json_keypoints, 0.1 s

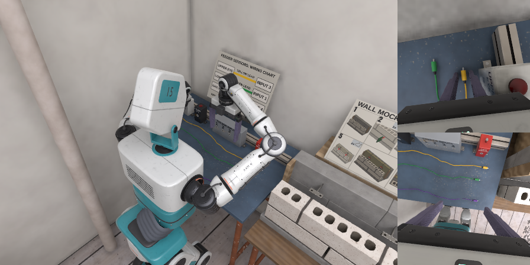R 369 -54 320, 0 0 -100, 0 -100 0, 128. L 579 492 15, 1 29 -96, 100 -2 0, 34. Base. Camera -391 -615 1130, 55 52 -66, 69 -72 0
{"right": {"points": [368.7, -54.2, 440.5, 368.7, 19.8, 320.4, 368.5, -128.2, 320.5]}, "left": {"points": [577.9, 456.9, 129.9, 605.8, 491.1, 15.2, 552.1, 492.2, 15.0]}, "base": [0.0, 0.0, 0.000]}

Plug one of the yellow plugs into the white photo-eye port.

{"left": {"points": [577.6, 455.4, 129.7, 588.3, 490.5, 15.0, 568.3, 491.1, 15.1]}, "base": [-0.1, 0.0, 0.000]}
